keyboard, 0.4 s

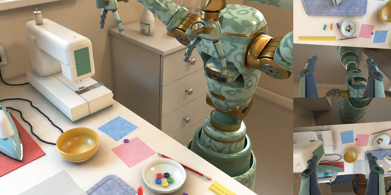R -104 269 815, 0 100 0, 67 0 -74, 83, tips 0 -49 96, 0 49 97. L 120 256 541, 0 100 0, -67 0 74, 83, tips 0 50 96, 0 -49 97. Camera 597, 0 53 85, 100 0 0

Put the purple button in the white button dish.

L> a16 f25 w13 x18 thumb 0 -12 0 index 0 12 0
